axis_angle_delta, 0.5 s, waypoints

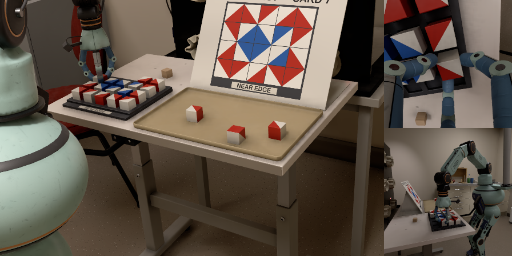R 512 305 770, -4 -2 -100, 70 71 -4, 35, tips 0 -25 147, 23 13 147, -21 13 147. Base. Camera -538 -780 1312, 72 52 -45, 55 -83 -9

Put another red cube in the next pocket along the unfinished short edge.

position: 0.0 0.0 -0.7; gripper: 2.0; thumb: 0.0 0.5 -0.2; index: -0.6 -0.4 -0.3; middle: 0.5 -0.4 -0.2
base: -0.1 0.0 0.0
